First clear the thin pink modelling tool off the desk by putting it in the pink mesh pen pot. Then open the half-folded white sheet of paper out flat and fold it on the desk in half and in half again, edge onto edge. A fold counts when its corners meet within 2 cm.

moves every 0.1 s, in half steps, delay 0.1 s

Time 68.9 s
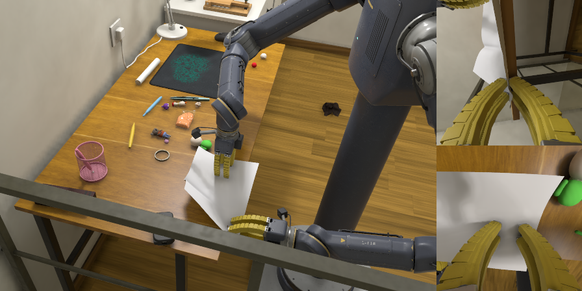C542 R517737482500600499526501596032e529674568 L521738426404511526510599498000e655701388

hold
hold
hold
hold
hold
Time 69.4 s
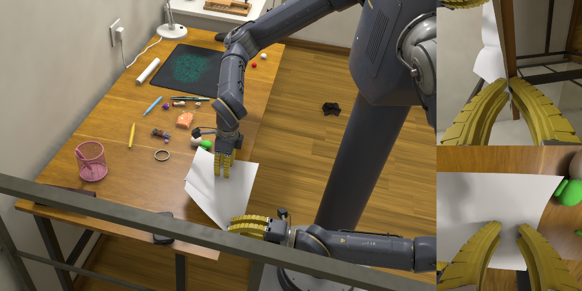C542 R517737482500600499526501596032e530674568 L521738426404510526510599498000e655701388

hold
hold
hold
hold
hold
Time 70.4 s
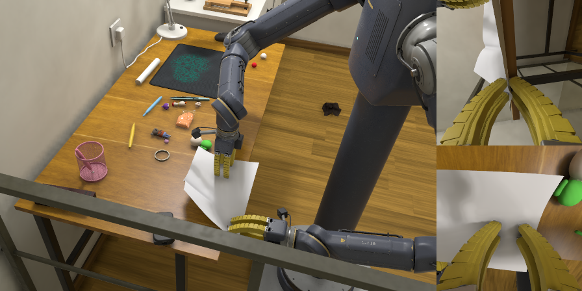C542 R517737482500600499526501596032e530674568 L521738426404511526510599498000e655701388

hold
hold
hold
hold
hold
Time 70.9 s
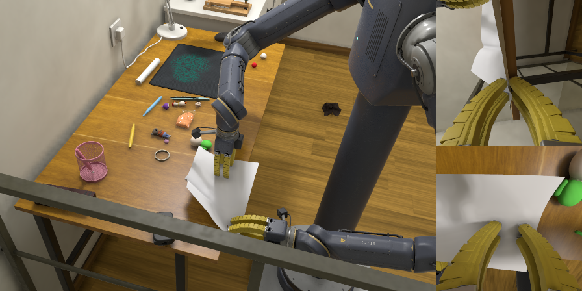C542 R517737482500600499526501596032e530674568 L521738426404511526510599498000e655701388

hold
hold
hold
hold
hold
hold
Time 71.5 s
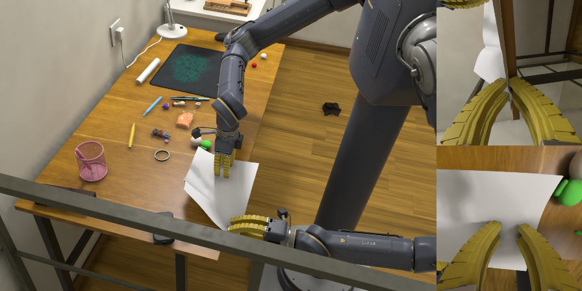C542 R517737482500600499526501596032e530674568 L521738426404511526510599498000e655701388

hold
hold
hold
hold
hold
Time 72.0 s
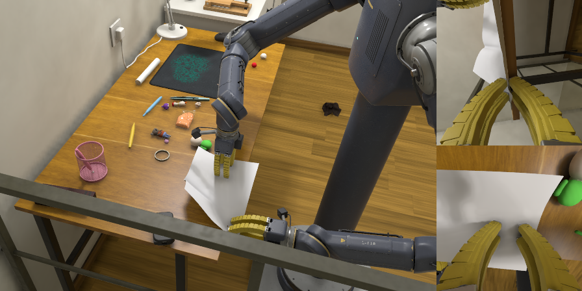C542 R517737482500600499526501596032e530674568 L521738426404511526510599498000e655701388

hold
hold
hold
hold
hold
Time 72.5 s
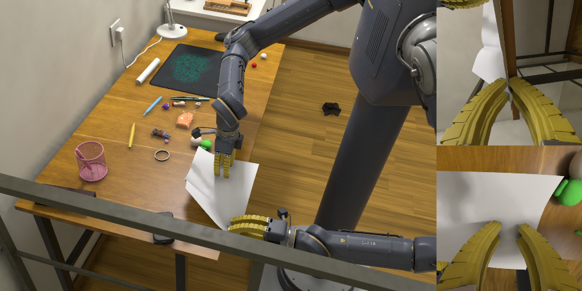C542 R517737482500600499526501596032e530674568 L521738426404511526510599498000e655701388

hold
hold
hold
hold
hold
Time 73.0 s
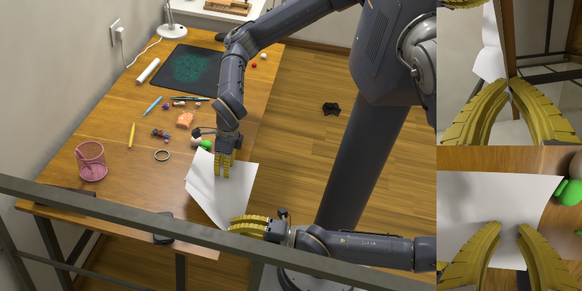C542 R517737482500600499526501596032e530674568 L521738426404511526510599498000e655701388

hold
hold
hold
hold
hold
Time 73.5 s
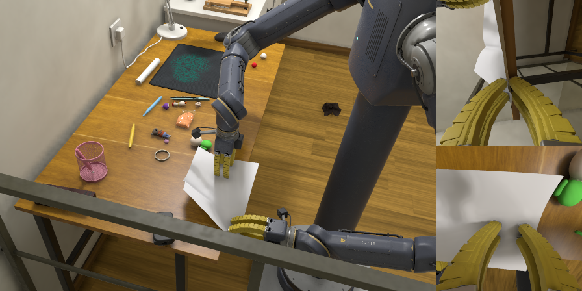C542 R517737482500600499526501596032e530674568 L521738426404511526510599498000e655701388

hold
hold
hold
hold
hold
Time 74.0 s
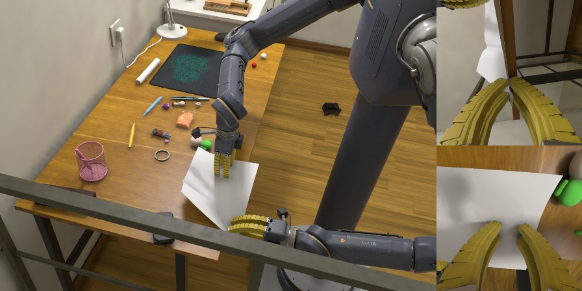C542 R517737482500600499526501596032e530674568 L521738426404511526510599498000e655701388

hold
hold
hold
hold
hold
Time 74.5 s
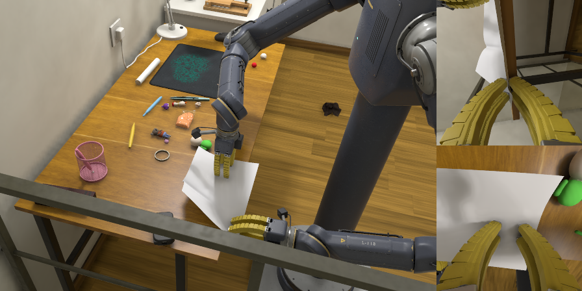C542 R517737482500600499526501596032e530674568 L521738426404511526510599498000e655701388

hold
hold
hold
hold
hold
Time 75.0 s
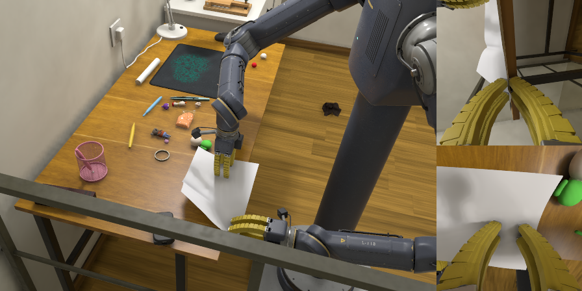C542 R517737482500600499526501596032e530674568 L521738426404511526510599498000e655701388

hold
R501502504502500499490
R501496502502500499490e501502498
R499490488502500499490
R496486468
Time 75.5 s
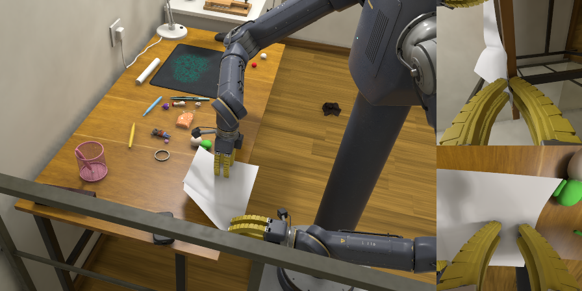C542 R517737482500600500526500596031e530674568 L521738425404511526510599498000e655701388

R490490445500500500476
R490496445
R494498469
hold
hold
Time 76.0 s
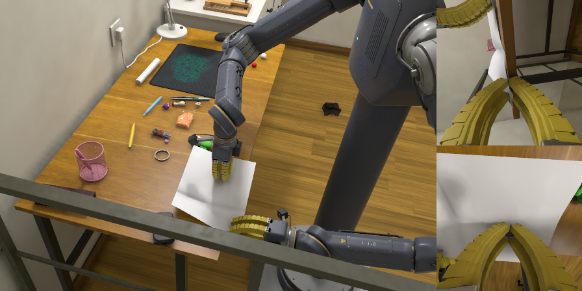C542 R515735472500600500526500597000e527673557 L521738425404511526510599497000e655701388

hold
hold
hold
hold
R496500478
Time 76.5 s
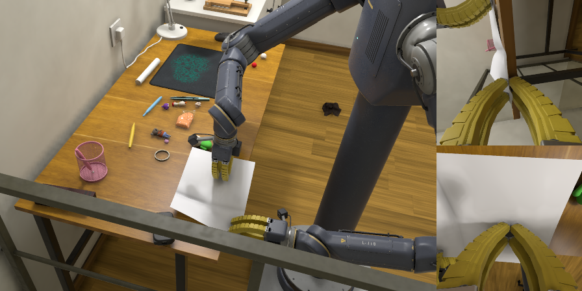C542 R515735472500600500526500596000e527673558 L521738425404511526510599497000e655701388

R490500455
R487500433
R486502429
R487502427
R487502433
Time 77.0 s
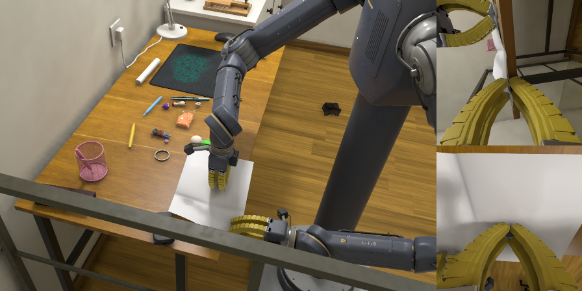C542 R512735461501600500526500596000e527672545 L521738426404511526510599497000e655701388

R487502443
R490504455
R494508470
R495512483
R498518492
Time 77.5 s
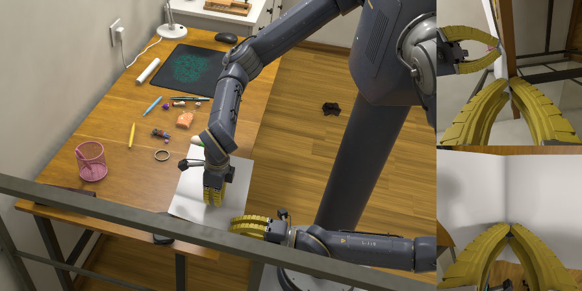C542 R510736447501600500526499596000e528671531 L521738425404511526510599497000e655701388

R499520498
hold
R501508502
R493496504
R481486505
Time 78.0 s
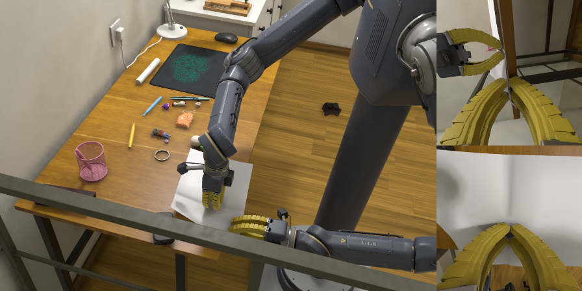C542 R509738446500600500526500596000e529671530 L521738425404511526510599497000e655701388

R465486509
R455492512
R454504514
R463510510
R481518505
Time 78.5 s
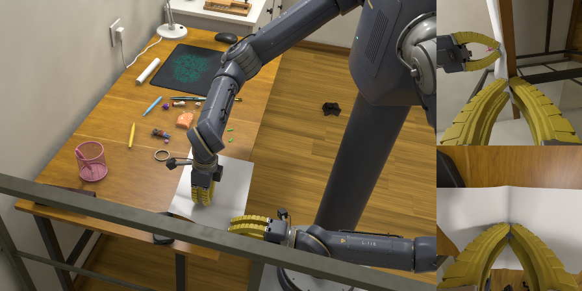C542 R500736449500600500526500596000e527668530 L521738425404511526510599497000e655701388

R494520502
hold
R500508500
R492498502
R483486505
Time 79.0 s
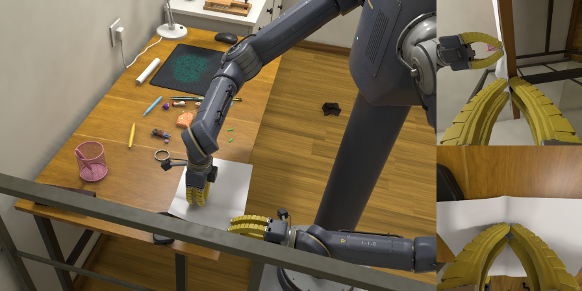C542 R498738449500600500526500597000e527668530 L521738425404511526510599497000e655701388

R468484511
R455490512
R455502512
R463510508
R481518505
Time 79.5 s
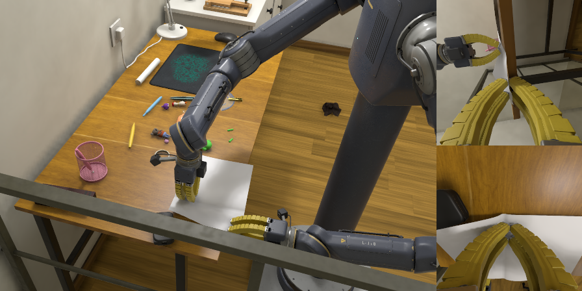C542 R489736452501600500526500596000e525666529 L521738425404511526510599497000e655701388

R492520502
R500514500
R501508502
R501492504
R503472505
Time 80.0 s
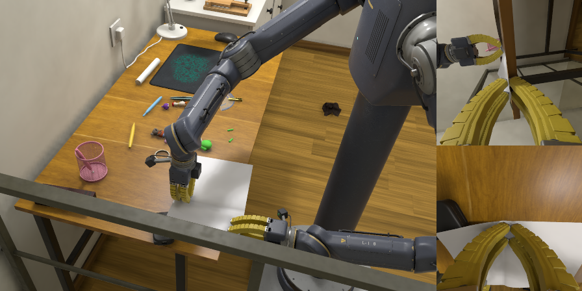C542 R487738452500600500526500597000e525666529 L521738425404511526510599497000e655701388

R506456509
R509450510
R509456510
R506462509
R505480505
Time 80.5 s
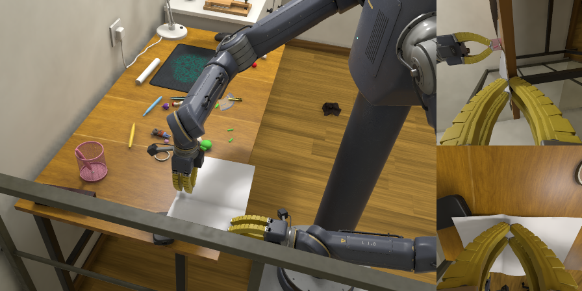C542 R488728454500600500526500596000e522663534 L521738425404511526510599497000e655701388

hold
hold
hold
hold
hold
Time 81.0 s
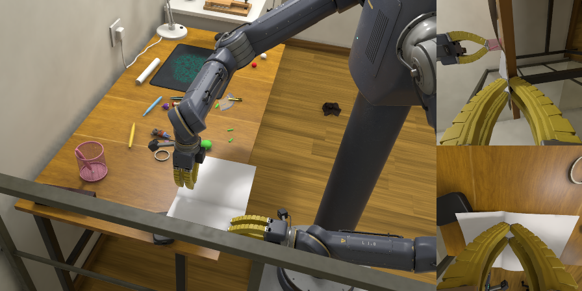C542 R489726455500600500526500596000e521662535 L521738425404511526510599497000e655701388

hold
hold
hold
hold
hold
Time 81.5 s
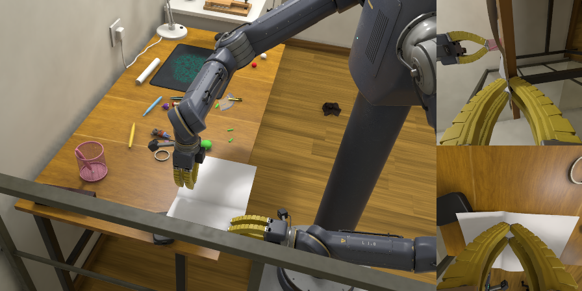C542 R489726455500600500526500596000e521662535 L521738425404511526510599497000e655701388

hold
hold
hold
hold
hold
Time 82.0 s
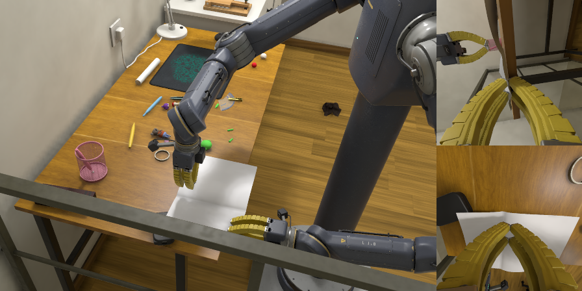C542 R489726455500600500526500596000e521662535 L521738425404511526510599497000e655701388

hold
hold
hold
hold
hold
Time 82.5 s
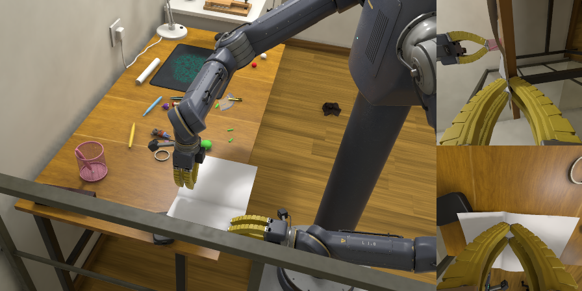C542 R489726455500600500526500596000e521662535 L521738425404511526510599497000e655701388

hold
hold
hold
hold
hold
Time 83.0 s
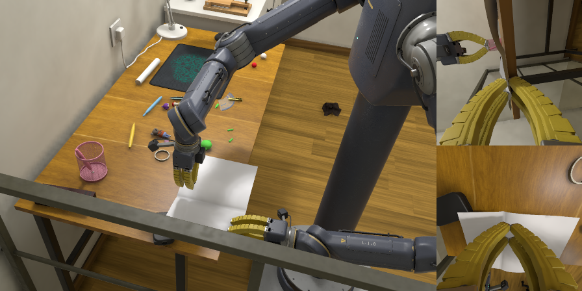C542 R489726455500600500526500596000e521662535 L521738425404511526510599497000e655701388

R512500513496500501512
R528500528490500503500
R546502550483500505500e516542599
R561504560477498506500
R570506571474498505500
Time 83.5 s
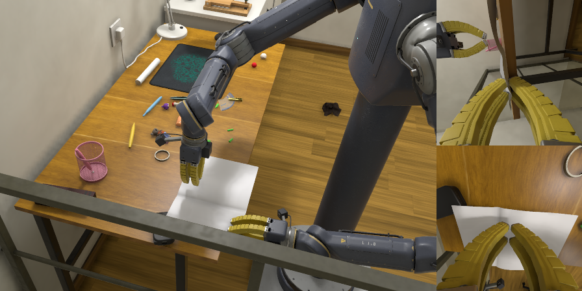C542 R494726460498600494526507596009e523666546 L521738425404511526510599497000e655701388

R570506571474498505500
R568506571474498505500
R565508568476496504500
R550522557482498503500
R532536543490498501500e555534560
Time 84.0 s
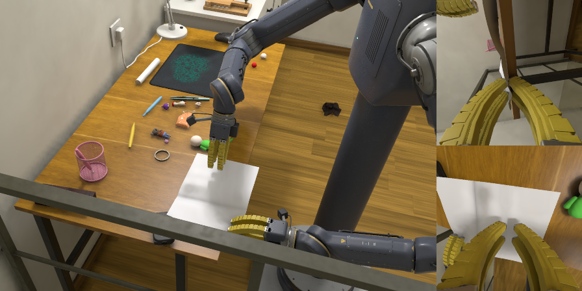C542 R512727478492595471523530593014e535678579 L521738425404511526510599497000e655701388

R516544529
R509542518
R503532510500500500500
R501518504
R501512502 L500496500494502502500
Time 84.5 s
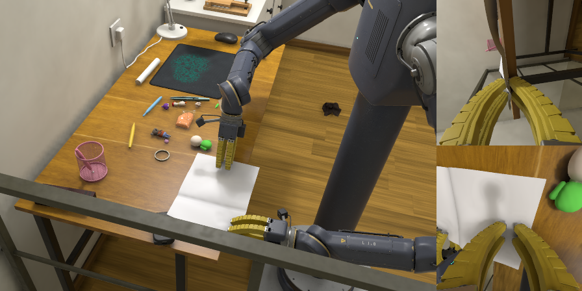C542 R517736485492594467522534591013e545684588 L521738426404511526510599497000e655701388

L498488501486502504500
L499474502473504509500
L500460506462504512500
R498510501 L501446512447504518500
R498510499 L501434518435504521500
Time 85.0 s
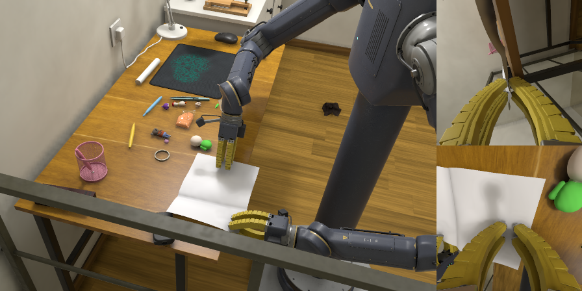C542 R517736485492594467522534591013e545684588 L521733426404510527504598479000e657701389

R490510494 L498426525425506522500
R485510489 L494424533417506522500
R480510487 L493428543411506523500
R480510487 L495432553407506522500
R479510485 L498444563402504521500
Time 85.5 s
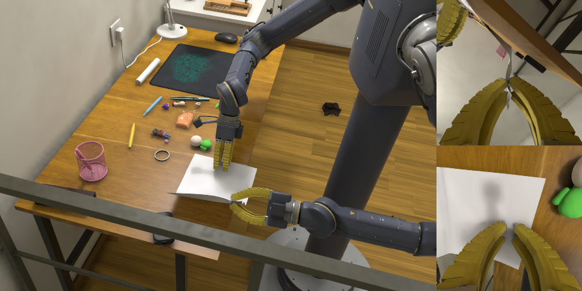C542 R514736483492594467522534592013e543683585 L520713435404508525483553417000e661703399

R479510485 L497456569402504521500
R480510487 L498472573406506520500
R480510487 L500486570412506519500e483512521
R482510488 L501502566420506519500
R484510488 L501514560430506516500
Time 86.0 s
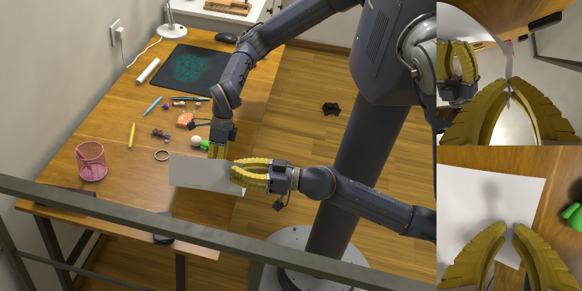C542 R510736480492594467522533592013e541682582 L521705451403509522477477405000e658707407

R487510491 L501522549441504513500
R488510493 L500522539451502511500
R490510494 L501518527467502507500
L500512515480502503500
L500508506490502501500
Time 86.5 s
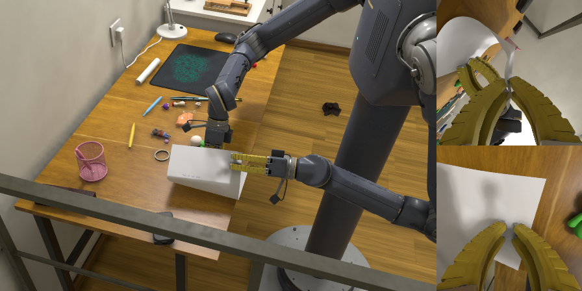C542 R507736478492594467522534592013e539682579 L521709463402508520480432429000e657709415

hold
hold
hold
hold
hold
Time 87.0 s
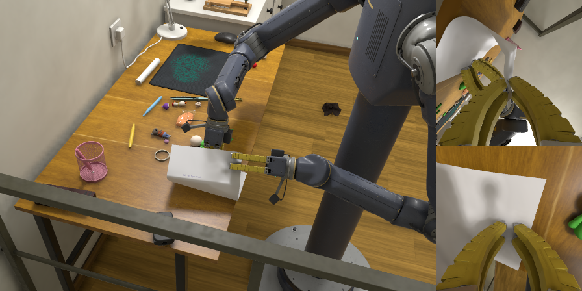C542 R506736478492594467522534592013e539682579 L521710464402508521480429433000e656709414

hold
hold
hold
hold
hold
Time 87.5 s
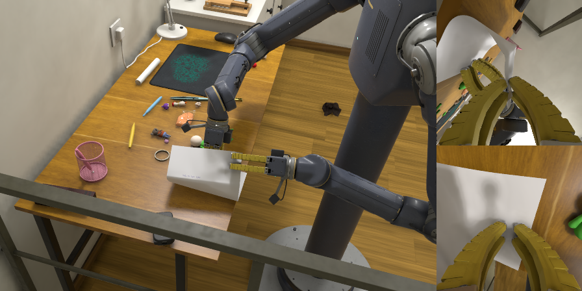C542 R506736478492594467522534592013e539682579 L521710464402508521480429433000e656709414

hold
hold
hold
hold
hold
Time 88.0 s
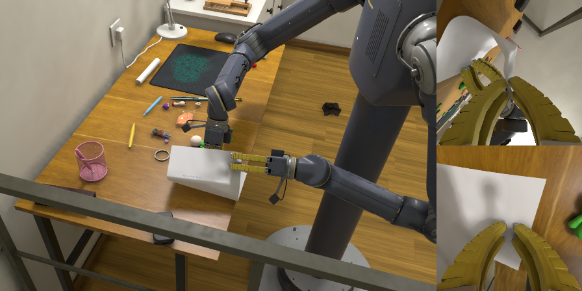C542 R506736478492594467522534592013e539682579 L521710464402508521480429433000e656709414

hold
R499508498498500501503
R500498500
R502482506500504500500
R504460524501516498500
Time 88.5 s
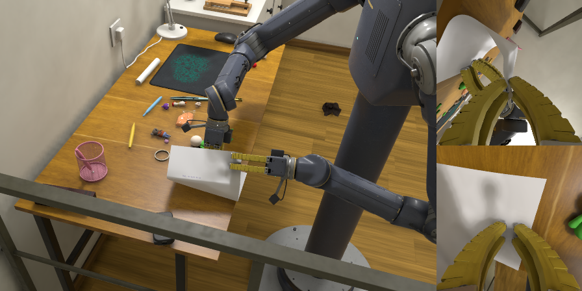C542 R506736478492594467522534591014e539682579 L521710464402508521480429433000e656709414

R512444545502532493500 L501500502
R516444568507554488500 L502506508492502502500
R520448575510574483500e496474547 L506514515482504501500
R514458560511584480500e488476524 L510528524467506498500
R510468537511588480500 L513540534452510498500
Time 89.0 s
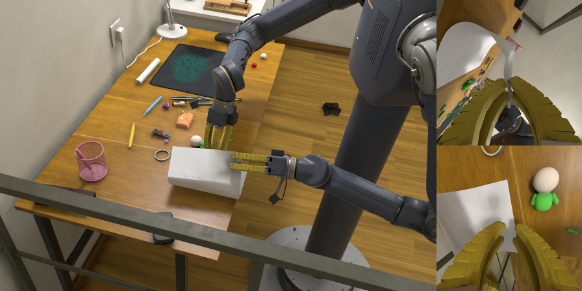C542 R510723491488596474556528578018e538676589 L522712465403509522479425437000e656709414

R505474519513590480500 L512554536441512497500
R504474515513592480500 L511562534436512494500
R502472514513592480500 L508562529436514492500
R504472514513590480500 L506558521440514491500
R503478510512574482500e462454483 L503544512455512493500
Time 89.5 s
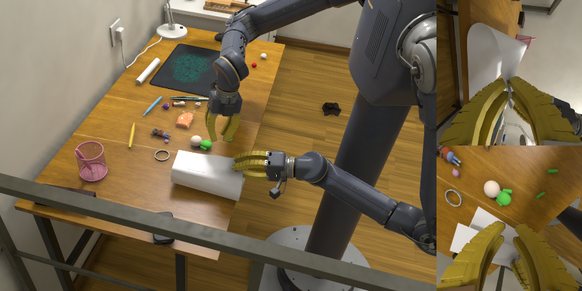C542 R512716498492599492599509514018e530667587 L524725474405522523474405484000e648710406

R502484508509554485500e476468488 L502526508472508495500
R501492504504530493500 L501512504487504497500
hold
L500500500
hold
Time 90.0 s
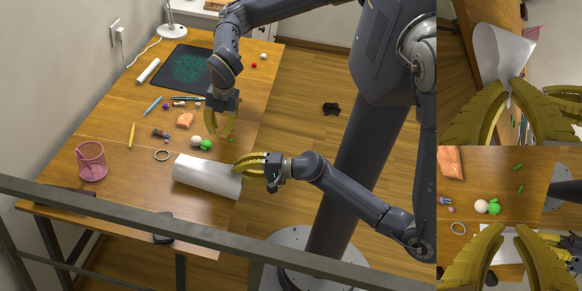C542 R512712499499600500596501473018e524660585 L525732476407531522470405509000e641710402

hold
hold
hold
hold
hold
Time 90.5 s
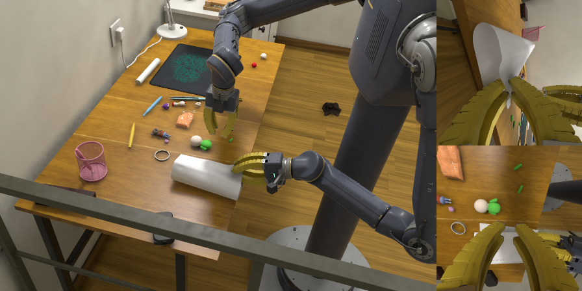C542 R512712499499600500596500473018e524660585 L525731476407531522470405509000e641710402

hold
hold
hold
hold
hold
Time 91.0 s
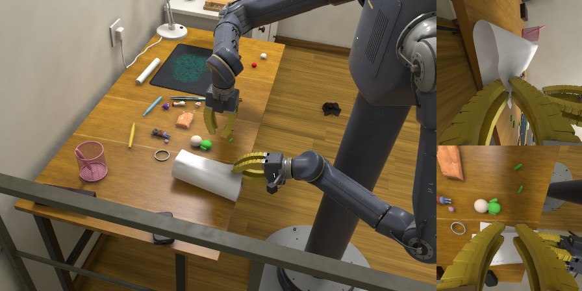C542 R512712499499600500596500473018e524660585 L525731476407531522470405509000e641710402

hold
hold
hold
hold
hold
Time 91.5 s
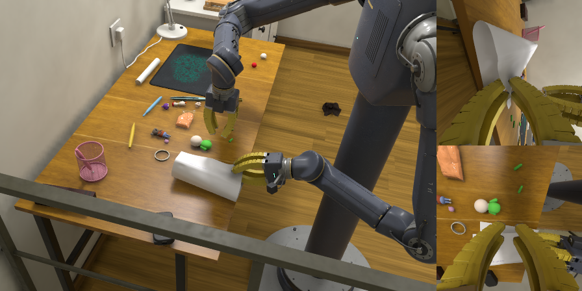C542 R512712499499600500596500473018e524660585 L525731476407531522470405509000e641710402

hold
hold
hold
hold
hold
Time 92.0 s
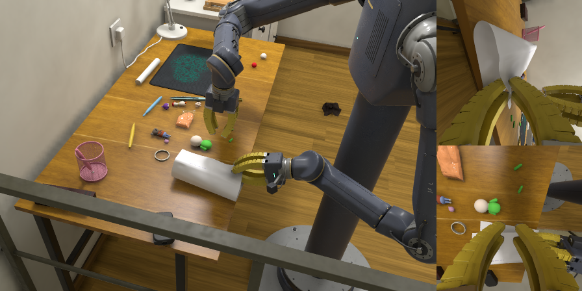C542 R512712499499600500596500473018e524660585 L525731476407531522470405509000e641710402

hold
hold
hold
hold
hold
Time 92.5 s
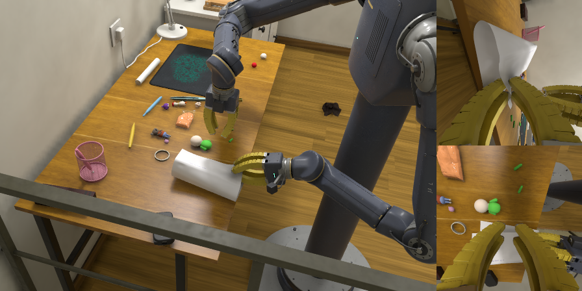C542 R512712499499600500596500473018e524660585 L525731476407531522470405509000e641710402

hold
hold
hold
hold
hold
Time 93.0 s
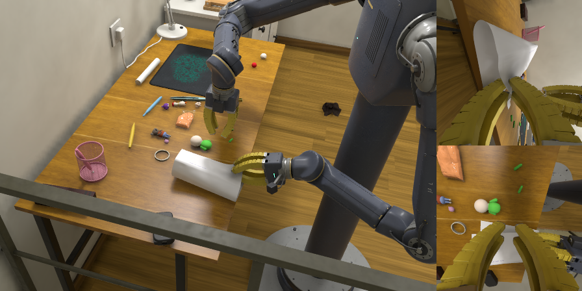C542 R512712499499600500596500473018e524660585 L525731476407531522470405509000e641710402

hold
hold
hold
hold
hold
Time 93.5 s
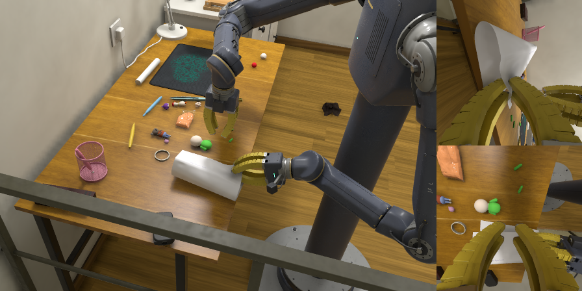C542 R512712499499600500596500473018e524660585 L525731476407531522470405509000e641710402

hold
hold
hold
hold
hold
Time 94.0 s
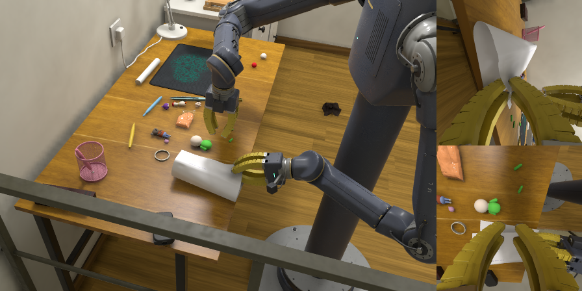C542 R512712499499600500596500473018e524660585 L525731476407531522470405509000e641710402

hold
hold
hold
hold
hold
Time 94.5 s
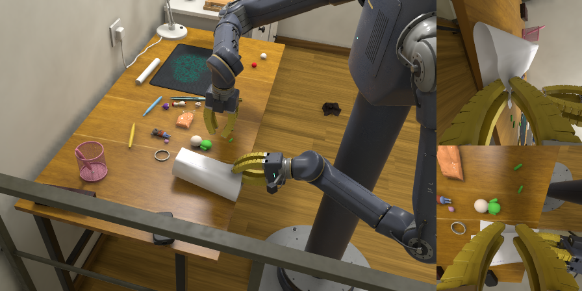C542 R512712499499600500596500473018e524660585 L525731476407531522470405509000e641710402

hold
hold
hold
R497498488500502500540 L501500502
R494496470500502500540 L501500504500502500500
